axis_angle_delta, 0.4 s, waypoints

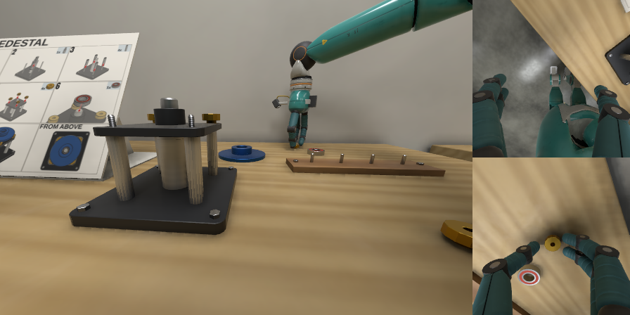R 424 -518 22, 0 0 -100, 26 -97 0, 34, tips 0 -26 145, 12 24 146, -12 25 147. L 330 149 179, 0 0 -100, 0 -100 0, 126, tips 0 75 145, 12 -74 147, -12 -74 147. Base. Camera 170 -60 100, 74 -62 -26, -65 -76 0

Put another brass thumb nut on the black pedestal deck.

right position: 0.0 0.0 -0.3; rotation: -0.28 -0.95 -0.12 0.1; gripper: 2.5; thumb: 0.0 0.5 0.0; index: 0.0 -0.4 0.0; middle: 0.0 -0.5 0.0
left position: 0.0 0.0 0.0
base: 0.0 0.0 0.0
